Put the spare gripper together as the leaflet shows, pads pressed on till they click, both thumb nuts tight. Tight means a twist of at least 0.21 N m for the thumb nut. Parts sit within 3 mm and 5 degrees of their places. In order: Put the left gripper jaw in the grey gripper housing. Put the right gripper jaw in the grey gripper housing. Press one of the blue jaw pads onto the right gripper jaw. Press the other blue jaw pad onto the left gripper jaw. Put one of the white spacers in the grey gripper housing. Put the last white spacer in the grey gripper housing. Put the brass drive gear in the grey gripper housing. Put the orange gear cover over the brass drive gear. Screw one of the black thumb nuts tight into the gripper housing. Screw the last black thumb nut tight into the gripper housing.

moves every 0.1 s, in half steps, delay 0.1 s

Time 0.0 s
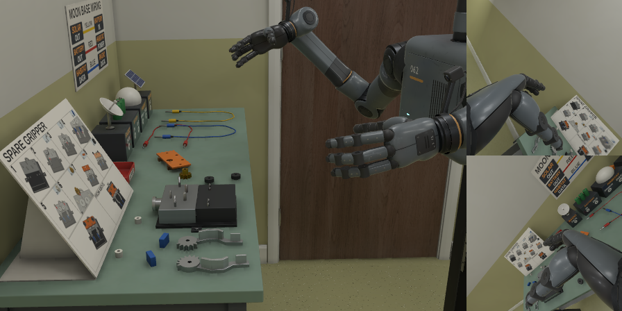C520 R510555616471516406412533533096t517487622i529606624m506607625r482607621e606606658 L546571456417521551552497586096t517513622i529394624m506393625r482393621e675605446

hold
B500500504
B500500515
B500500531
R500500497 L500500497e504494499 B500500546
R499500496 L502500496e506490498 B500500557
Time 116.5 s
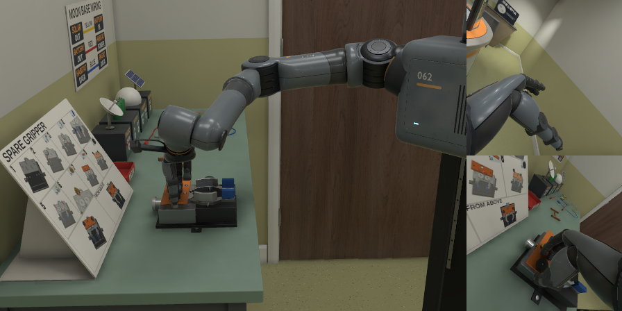C520 R462625526499600499488501599040t518520623i526576624m506576624r487541562e514568577 L604571422402522504503497600096t517513622i529394623m506393625r482393621e721604476

R497500500500436500500m500498500
R498498501500412500500r500500502
R500500500500404500500e510472575
R499500498500404500500
R499500498500404500500
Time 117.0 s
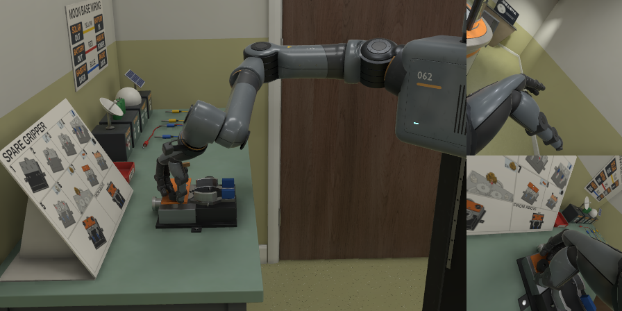C520 R461624526499600499429500570038t517520623i526574624m506574624r487540566e515561589 L604571422402521504503497600096t517513622i529394623m506393625r482393621e721604476

R499500498500404500500
R497500500499404498500
R497500500497404500500
R497498500497404500500
R499498498498406501500
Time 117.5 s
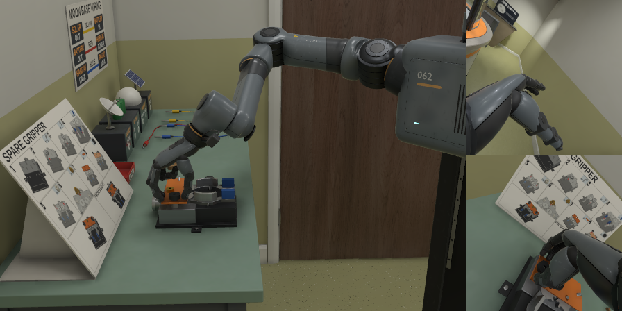C520 R461624525500600499401500488038t517520623i526574624m506574624r487540567e522554608 L603571422402521504503497600096t517513622i529394623m506393625r482393621e721604476

R496498498498410501500
R496498493497430500500
R499498480497464500500
R496498470
R488498463
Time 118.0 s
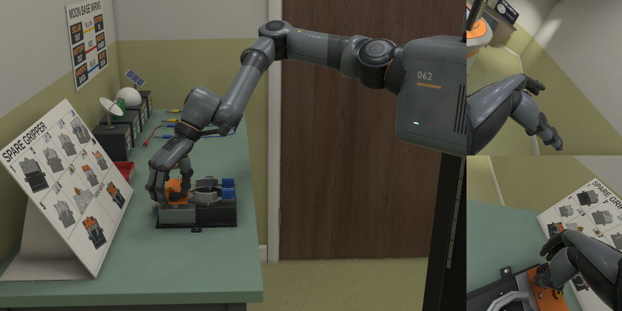C520 R461624522499600499425498434040t516517624i526574624m506574624r487540567e526551614 L604571422402521504503497600096t517513622i529394623m506393625r482393621e721604476

R476498471t500504500
R463498487t500507499
R458500506
R465500527t497506499
R481502539t496502500
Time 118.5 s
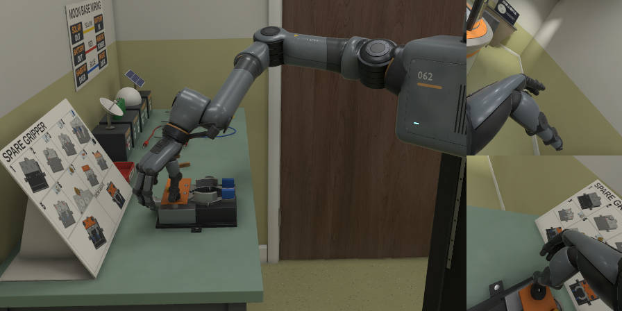C520 R454624518500600498424498434034t520523623i526574624m506574624r487540567e522554608 L604571421402521504503496600096t517513622i529394623m506393625r482393621e721604476

R502502546t496498500 L498498504
R524502538t496494501
R536504522t497489502
R538504508t498483503
R531504500t500477504 L506498501
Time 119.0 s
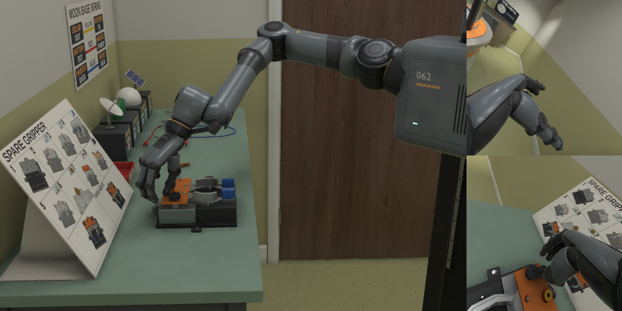C520 R456623525498600498424497435019t512538619i526574624m506574624r487540567e526550614 L602571422402522504503497600096t517513622i529394623m506393625r482393621e721604476

Rt501473505
R517512499t506470505
Rt509475503
R499508498t507491500 L499502498
R491502502t502507499
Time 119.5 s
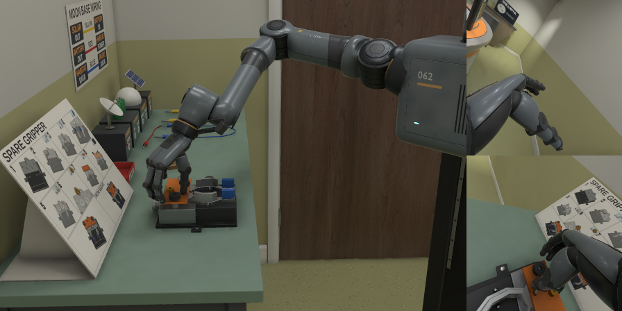C520 R459624525499600498424498435050t517507624i526574624m506574624r487540567e527551615 L603571422402521504503497600096t517513622i529394623m506393625r482393621e721604476

R478498508500500500500t499512499
R471492512t499511499 L500500500
R482486510t499507500
R494480505t500506500
R500478500
